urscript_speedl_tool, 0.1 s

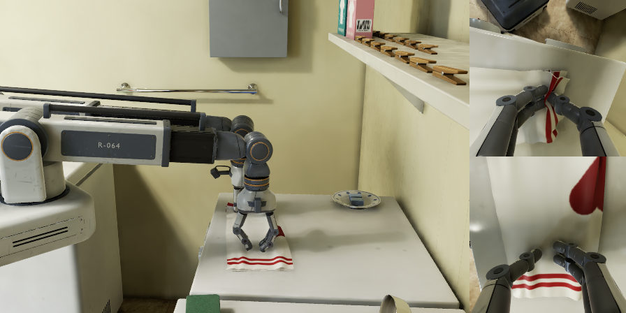R 49 557 1126, 0 100 1, 100 0 4, 16, tips 0 -17 145, 12 16 146, -12 16 147. L 12 551 1354, -2 97 24, -4 -24 97, 0, tips 0 7 144, 12 -8 146, -12 -8 145. Camera 575, 0 28 96, 100 1 0

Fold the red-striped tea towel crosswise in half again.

speedl(in_tool([0.000, 0.000, 0.000, 0.00, 0.00, 0.00]), a=5) # right
rq_move(222) # right
set_thumb([0.000, 0.000, 0.000]) # right
set_index([0.000, 0.000, 0.000]) # right
set_middle([0.000, 0.000, 0.000]) # right
speedl(in_tool([-0.005, -0.002, 0.000, 0.00, 0.00, 0.00]), a=5) # left
rq_move(255) # left
set_thumb([0.000, 0.000, 0.000]) # left
set_index([0.000, 0.000, 0.000]) # left
set_middle([0.000, 0.000, 0.000]) # left
